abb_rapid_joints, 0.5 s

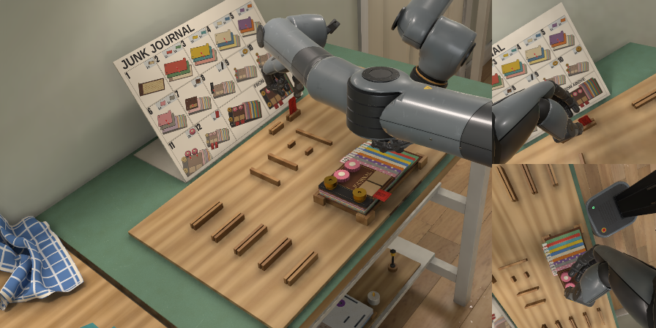R joints 97 55 -84 121 -101 67 71, 456 16 930, 82 34 -47, -45 -13 -88, 21, tips 17 28 124, 25 65 125, 6 65 125, -13 40 67. L joints 90 18 -80 40 -97 50 -143, 715 -118 896, -4 -17 -98, -98 19 1, 20, tips 16 -29 124, 25 -65 125, 6 -66 124, -13 -40 67. Torso joints 555. Base. Camera 117 865 1581, 49 -63 -61, -84 -52 -14
T_ROB_R: MoveAbsJ [97.0,54.5,-83.7,121.3,-101.4,66.8,71.0], vmax, fine, tool0;
T_ROB_R: g_MoveTo 20.7;
T_ROB_R: Set_thumb [16.9,28.0,123.8];
T_ROB_R: Set_index [25.1,65.2,125.2];
T_ROB_R: Set_middle [5.6,65.3,124.9];
T_ROB_R: Set_ring [-13.1,40.0,66.5];
T_ROB_L: MoveAbsJ [90.5,17.9,-79.5,40.1,-96.7,50.0,-143.2], vmax, fine, tool0;
T_ROB_L: g_MoveTo 20.4;
T_ROB_L: Set_thumb [16.5,-28.7,123.5];
T_ROB_L: Set_index [25.2,-65.5,124.5];
T_ROB_L: Set_middle [5.6,-65.7,124.5];
T_ROB_L: Set_ring [-13.1,-39.9,66.9];
Set_torso [555.0];
Set_base [0.0,0.0,0.0];

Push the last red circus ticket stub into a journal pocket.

T_ROB_R: MoveAbsJ [97.0,54.6,-83.6,121.3,-101.3,66.8,70.9], vmax, fine, tool0;
T_ROB_R: g_MoveTo 21.0;
T_ROB_R: Set_thumb [16.9,28.4,123.8];
T_ROB_R: Set_index [25.0,65.3,125.2];
T_ROB_R: Set_middle [5.6,65.4,124.9];
T_ROB_R: Set_ring [-13.3,40.0,65.8];
T_ROB_L: MoveAbsJ [89.2,13.0,-79.5,33.5,-96.6,47.9,-145.4], vmax, fine, tool0;
T_ROB_L: g_MoveTo 14.6;
T_ROB_L: Set_thumb [16.6,-31.4,123.0];
T_ROB_L: Set_index [25.1,-63.1,124.5];
T_ROB_L: Set_middle [5.6,-63.3,124.5];
T_ROB_L: Set_ring [-13.2,-39.8,66.9];
Set_base [0.1,0.0,0.0];
